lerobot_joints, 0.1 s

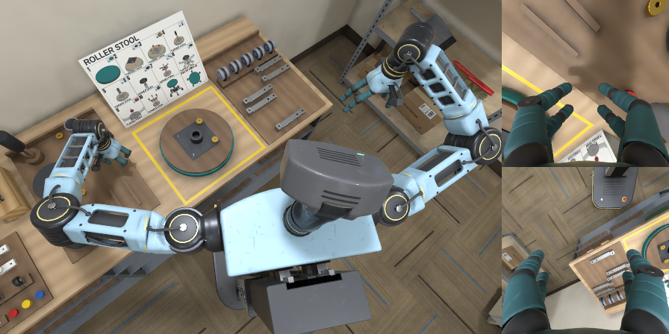R joints 116 71 -82 113 -68 115 138, 376 -303 1192, 0 0 -100, 0 100 0, 112, tips 19 -66 131, 19 66 131, -19 66 131, -19 -66 131. L joints 89 81 -111 87 -88 67 76, 424 501 872, 0 -1 -100, 34 94 -1, 36, tips 19 26 131, 19 -26 131, -19 -26 131, -19 27 131. Torso joints 730. Base. Camera -24 165 1861, 33 -14 -93, -16 -98 9
{"right_j1.pos": 115.9, "right_j2.pos": 70.9, "right_j3.pos": -82.3, "right_j4.pos": 113.0, "right_j5.pos": -67.9, "right_j6.pos": 115.4, "right_j7.pos": 137.8, "right_grip.pos": 100, "right_thumb_x.pos": 18.6, "right_thumb_y.pos": -65.8, "right_thumb_z.pos": 131.2, "right_index_x.pos": 18.6, "right_index_y.pos": 65.7, "right_index_z.pos": 131.2, "right_middle_x.pos": -18.6, "right_middle_y.pos": 65.7, "right_middle_z.pos": 131.2, "right_ring_x.pos": -18.6, "right_ring_y.pos": -65.7, "right_ring_z.pos": 131.2, "left_j1.pos": 88.9, "left_j2.pos": 81.2, "left_j3.pos": -111.1, "left_j4.pos": 87.0, "left_j5.pos": -88.4, "left_j6.pos": 67.5, "left_j7.pos": 75.8, "left_grip.pos": 32, "left_thumb_x.pos": 18.9, "left_thumb_y.pos": 25.9, "left_thumb_z.pos": 130.8, "left_index_x.pos": 18.6, "left_index_y.pos": -26.3, "left_index_z.pos": 131.3, "left_middle_x.pos": -18.6, "left_middle_y.pos": -26.1, "left_middle_z.pos": 131.1, "left_ring_x.pos": -18.6, "left_ring_y.pos": 26.6, "left_ring_z.pos": 130.7, "t1.pos": 730.1, "forward.pos": 0.0, "left.pos": 0.0, "turn_left.pos": 0.0}

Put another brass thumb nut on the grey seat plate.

{"right_j1.pos": 115.9, "right_j2.pos": 70.8, "right_j3.pos": -82.3, "right_j4.pos": 113.0, "right_j5.pos": -67.9, "right_j6.pos": 115.4, "right_j7.pos": 137.8, "right_grip.pos": 100, "right_thumb_x.pos": 18.6, "right_thumb_y.pos": -65.8, "right_thumb_z.pos": 131.2, "right_index_x.pos": 18.6, "right_index_y.pos": 65.7, "right_index_z.pos": 131.2, "right_middle_x.pos": -18.6, "right_middle_y.pos": 65.7, "right_middle_z.pos": 131.2, "right_ring_x.pos": -18.6, "right_ring_y.pos": -65.7, "right_ring_z.pos": 131.2, "left_j1.pos": 86.4, "left_j2.pos": 86.8, "left_j3.pos": -110.7, "left_j4.pos": 79.3, "left_j5.pos": -85.2, "left_j6.pos": 65.5, "left_j7.pos": 56.2, "left_grip.pos": 32, "left_thumb_x.pos": 18.9, "left_thumb_y.pos": 26.0, "left_thumb_z.pos": 130.7, "left_index_x.pos": 18.6, "left_index_y.pos": -26.1, "left_index_z.pos": 130.6, "left_middle_x.pos": -18.6, "left_middle_y.pos": -26.6, "left_middle_z.pos": 131.0, "left_ring_x.pos": -18.6, "left_ring_y.pos": 26.7, "left_ring_z.pos": 130.6, "t1.pos": 730.1, "forward.pos": 0.2, "left.pos": 0.1, "turn_left.pos": 0.0}
